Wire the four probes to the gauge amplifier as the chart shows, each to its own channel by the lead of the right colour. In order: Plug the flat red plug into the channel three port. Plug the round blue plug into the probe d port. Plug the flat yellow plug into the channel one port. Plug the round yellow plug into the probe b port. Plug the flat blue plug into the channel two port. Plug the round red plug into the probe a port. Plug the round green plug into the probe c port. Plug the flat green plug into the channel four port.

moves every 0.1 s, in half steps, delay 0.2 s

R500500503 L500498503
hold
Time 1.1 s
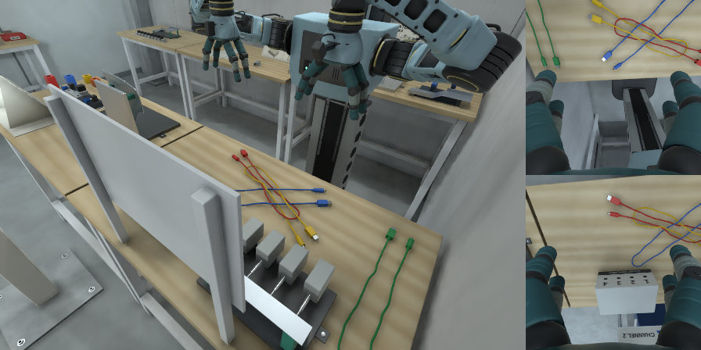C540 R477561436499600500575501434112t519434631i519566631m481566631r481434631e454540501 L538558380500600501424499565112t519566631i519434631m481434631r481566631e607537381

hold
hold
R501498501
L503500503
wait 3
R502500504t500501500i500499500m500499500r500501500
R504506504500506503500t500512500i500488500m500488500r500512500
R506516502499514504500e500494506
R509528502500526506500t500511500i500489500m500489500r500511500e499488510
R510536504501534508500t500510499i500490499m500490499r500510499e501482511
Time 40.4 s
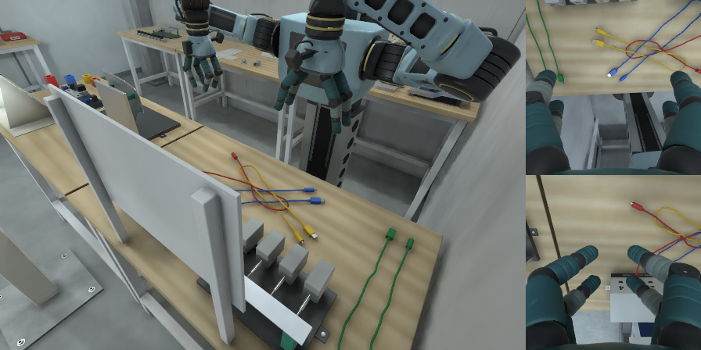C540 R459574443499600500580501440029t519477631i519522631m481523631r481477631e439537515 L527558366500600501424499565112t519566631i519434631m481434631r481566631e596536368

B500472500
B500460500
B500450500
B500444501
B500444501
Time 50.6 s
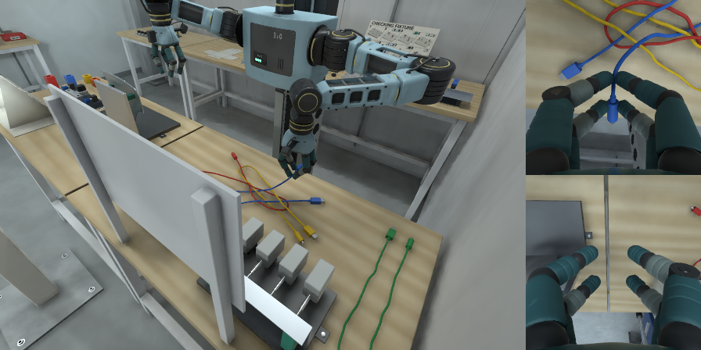C540 R425574471499600500580501441029t519477631i519522631m481523631r481477631e405536543 L527616393500600501408499540001t519509630i519492630m481488631r481511631e602555407

L493488496500454500500
L493486496499454501500
L491488495499454501500
L493490493500454500500
L493490493500454500500t500485493m500527486
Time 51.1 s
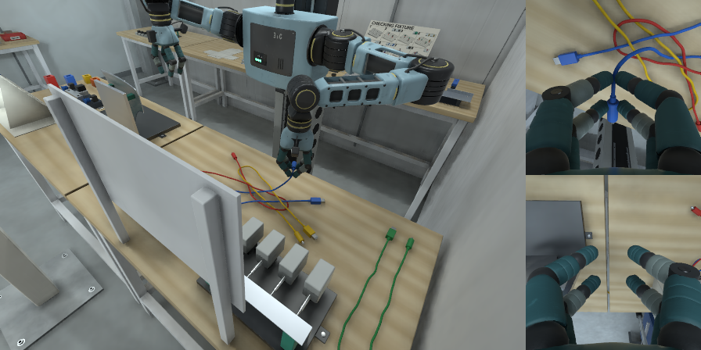C540 R425574471499600500580501441029t519477631i519522631m481523631r481477631e405536543 L525614392499600501400499510001t518509630i519492630m481488631r481511631e601555406

L494492492499454499500
L495494493499454499500
Re501500499 L497496492500454500500e491494495
L498498490500454500500i500522488m500526486r500474486
L498498490500454500500t500486493
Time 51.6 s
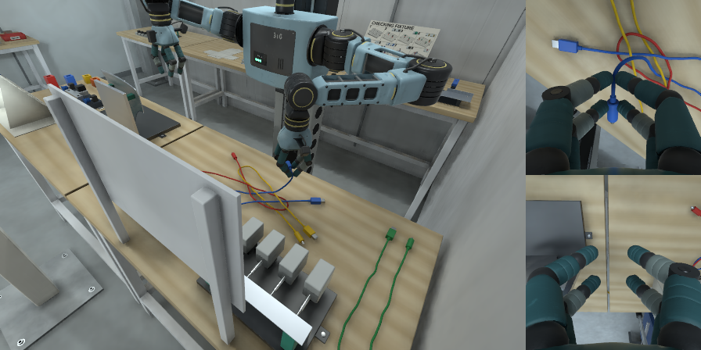C540 R425574471499600500580501441029t519477631i519522631m481523631r481477631e405536543 L524613390499600501403499475001t518509630i519492630m481488631r481511631e599555405

L498498490500454500500
L498500490500454500500i500521488
L496500489500454500500
L498500490499456499500
L498500490497456500500
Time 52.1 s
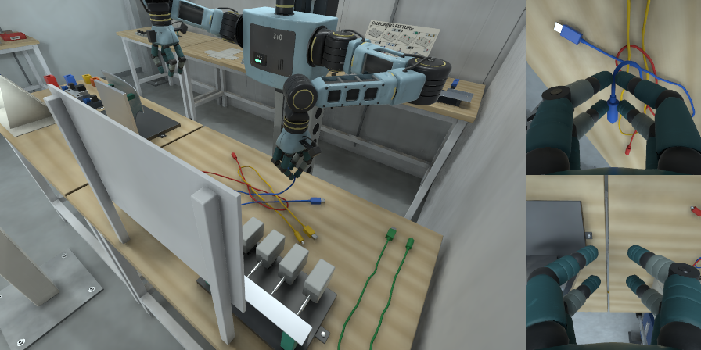C540 R425574471499600500580501441029t519477631i519522631m481523631r481477631e406536543 L523613387499600501420500440001t518509630i519492630m481488631r481511631e598554404

L498500490497454500500
L498500490500454500500
L496498489500454500500
L496498489500454500500
L496500489500454500500
